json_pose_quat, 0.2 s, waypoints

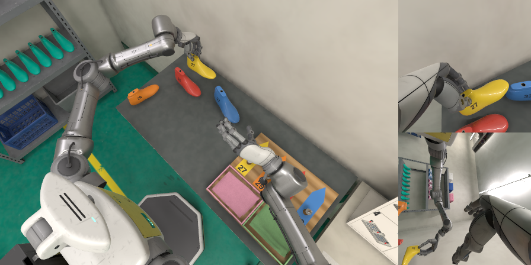R 547 -101 333, 52 83 -18, -60 51 61, 104, tips 9 -10 133, 25 112 135, 7 113 135, -11 113 131. L 788 300 201, -3 -15 -99, -100 4 3, 16, tips 16 -35 134, 24 -67 135, 6 -67 135, -12 -64 131. Base. Camera 274 -237 978, 26 31 -91, 65 -76 -7
{"right": {"position": [0.547, -0.101, 0.333], "rotation": [0.427, -0.128, 0.757, 0.478], "gripper": 0.104, "thumb": [0.009, -0.010, 0.133], "index": [0.025, 0.112, 0.135], "middle": [0.007, 0.113, 0.135], "ring": [-0.011, 0.113, 0.131]}, "left": {"position": [0.788, 0.300, 0.201], "rotation": [0.065, 0.692, -0.718, 0.044], "gripper": 0.016, "thumb": [0.016, -0.035, 0.134], "index": [0.024, -0.067, 0.135], "middle": [0.006, -0.067, 0.135], "ring": [-0.012, -0.064, 0.131]}, "base": [0.000, 0.000, 0.000]}

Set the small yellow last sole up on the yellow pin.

{"right": {"rotation": [0.427, -0.128, 0.757, 0.477]}, "left": {"position": [0.772, 0.283, 0.215], "rotation": [0.118, 0.692, -0.710, 0.054], "gripper": 0.001, "thumb": [0.012, -0.068, 0.119], "index": [0.022, -0.048, 0.128], "middle": [0.006, -0.059, 0.132], "ring": [-0.012, -0.060, 0.130]}}
